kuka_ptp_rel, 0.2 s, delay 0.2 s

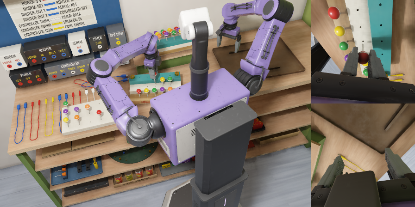R joints 170 34 -13 106 -15 -70 81, 441 -439 171, 0 0 -100, -90 -44 0, 94. L joints 114 12 69 86 88 92 82, 494 -13 139, 0 -1 -100, 68 -73 1, 24. Torso joints 706. Base. Camera -591 426 1159, 64 -25 -73, -46 -89 -9

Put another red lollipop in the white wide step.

R: GRIP(94.0)
L: PTP_REL {A1 -0.08, A2 -0.01, A3 -0.03, A4 -0.03, A5 -0.03, A6 -0.07, A7 0.01}
L: GRIP(18.5)
